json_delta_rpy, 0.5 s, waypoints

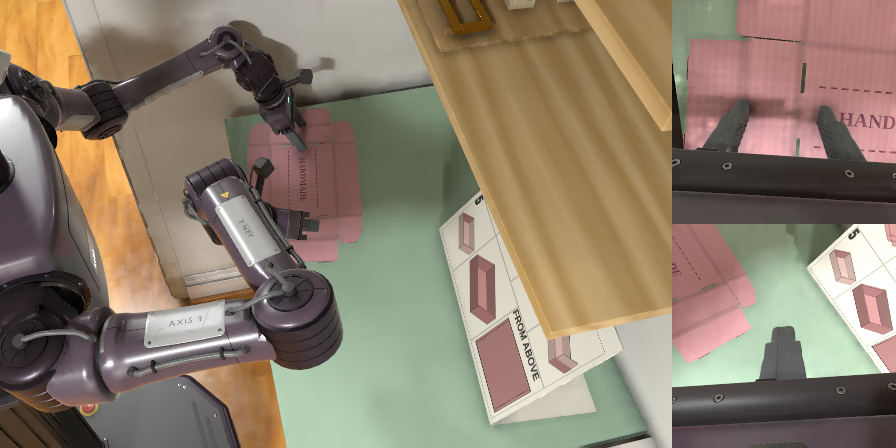R 485 12 198, 72 16 -67, 57 -69 44, 0. L 590 379 19, 40 -14 -91, -32 -95 0, 65. Base. Camera 260 -675 1215, 21 54 -81, 93 -36 1

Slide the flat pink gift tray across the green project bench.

{"right": {"position": {"x": -1.3, "y": 0.3, "z": 0.6}, "rotation": {"roll": 0.0, "pitch": -0.1, "yaw": 0.0}}, "left": {"position": {"x": -3.5, "y": -12.3, "z": -9.9}, "rotation": {"roll": 0.1, "pitch": 0.1, "yaw": 0.0}}, "base": {"forward": 0.1, "left": 0.1, "turn_left": 0.0}}
